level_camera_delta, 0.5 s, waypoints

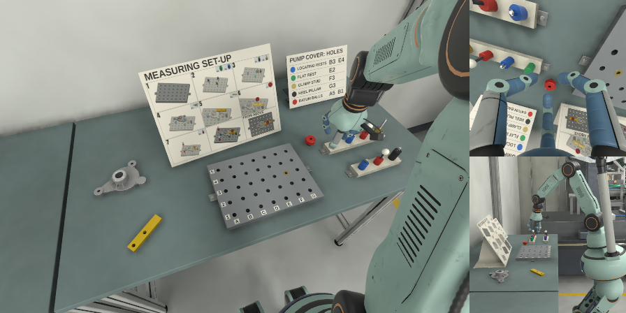R 303 507 472, 8 98 19, -100 9 -3, 37, tips 0 -26 147, 23 13 147, -23 13 147. Base. Head -18 52. Camera 624, 0 79 62, 100 0 0

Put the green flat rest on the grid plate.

R534504551491525511501t500500500i500500500m500500500 B500500500 E501500
